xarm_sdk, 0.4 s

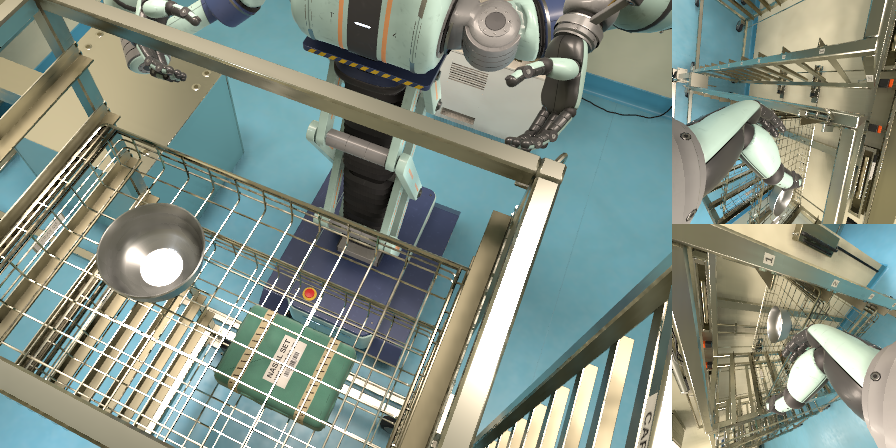R 390 -201 1363, 26 96 14, 81 -14 -58, 72, tips 15 4 124, 21 90 125, 4 90 125, -12 91 122. L 361 326 1433, 84 -53 10, -40 -49 78, 72, tips 15 -4 124, 21 -90 125, 4 -90 125, -12 -91 122. Camera 938 327 2044, -45 -21 -87, -42 91 0
right.set_servo_cartesian([390.3, -200.9, 1362.8, -76.6, -53.8, -26.2])
right.set_gripper_position(634)
right.move_thumb(15.3, 3.8, 124.3)
right.move_index(21.1, 90.3, 125.0)
right.move_middle(4.0, 90.4, 125.3)
right.move_ring(-12.4, 91.2, 121.6)
left.set_servo_cartesian([361.0, 326.1, 1432.6, 82.8, -38.6, 62.5])
left.set_gripper_position(634)
left.move_thumb(15.0, -3.8, 124.3)
left.move_index(21.1, -90.4, 125.0)
left.move_middle(4.0, -90.5, 125.3)
left.move_ring(-12.4, -91.5, 121.5)

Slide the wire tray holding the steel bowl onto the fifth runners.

right.set_servo_cartesian([391.7, -218.1, 1325.0, -74.5, -36.2, -29.7])
right.set_gripper_position(642)
right.move_thumb(15.4, 3.0, 124.2)
right.move_index(21.0, 90.5, 124.9)
right.move_middle(4.0, 90.7, 125.3)
right.move_ring(-12.4, 91.0, 121.7)
left.set_servo_cartesian([360.5, 359.3, 1382.0, 81.9, -23.3, 64.8])
left.set_gripper_position(643)
left.move_thumb(15.1, -3.0, 124.2)
left.move_index(21.0, -90.5, 124.9)
left.move_middle(4.1, -90.7, 125.3)
left.move_ring(-12.5, -91.2, 121.6)
